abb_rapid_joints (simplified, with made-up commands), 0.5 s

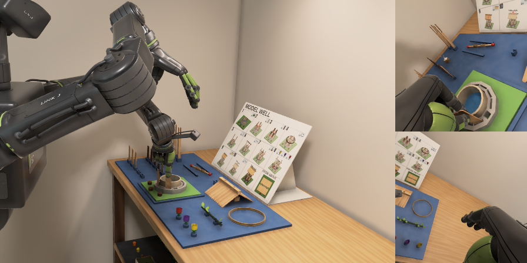R joints 117 15 -72 99 -98 106 -99, 426 8 393, 0 0 -100, 100 0 0, 96, tips 15 -12 123, 21 106 124, 4 106 125, -13 107 122, -28 104 102. L joints 101 44 -117 110 69 -104 147, 454 300 91, 2 6 -100, -15 -99 -7, 0, tips 16 -42 124, 17 -49 125, 6 -45 64, -10 -42 57, -22 -42 52. Torso joints 404. Base. Camera 330 -1023 601, 16 95 -26, 99 -15 4
T_ROB_R: MoveAbsJ [116.5,15.0,-72.2,98.7,-98.1,106.3,-99.1], v10, fine, tool0;
T_ROB_R: g_MoveTo 96.0;
T_ROB_R: Set_thumb [15.0,-11.9,123.1];
T_ROB_R: Set_index [21.1,105.6,124.2];
T_ROB_R: Set_middle [4.0,106.2,125.3];
T_ROB_R: Set_ring [-12.5,106.7,121.6];
T_ROB_R: Set_little [-28.1,104.4,102.2];
T_ROB_L: MoveAbsJ [101.3,43.6,-116.6,110.0,68.6,-103.7,147.4], v10, fine, tool0;
T_ROB_L: g_MoveTo 0.0;
T_ROB_L: Set_thumb [15.5,-42.0,123.8];
T_ROB_L: Set_index [16.9,-49.4,125.0];
T_ROB_L: Set_middle [6.3,-44.8,63.7];
T_ROB_L: Set_ring [-10.0,-42.3,57.1];
T_ROB_L: Set_little [-22.1,-41.6,51.9];
Set_torso [404.4];
Set_base [0.0,0.0,0.0];

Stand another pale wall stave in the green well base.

T_ROB_R: Set_thumb [14.9,-11.9,123.1];
T_ROB_L: MoveAbsJ [100.6,43.4,-116.7,109.6,68.1,-103.3,147.6], v20, fine, tool0;
T_ROB_L: Set_thumb [15.3,-48.6,121.7];
T_ROB_L: Set_index [17.9,-43.5,123.1];
T_ROB_L: Set_middle [6.3,-44.8,63.1];
T_ROB_L: Set_ring [-10.1,-42.2,56.9];
T_ROB_L: Set_little [-21.3,-41.3,51.4];
Set_base [0.0,-0.1,0.0];
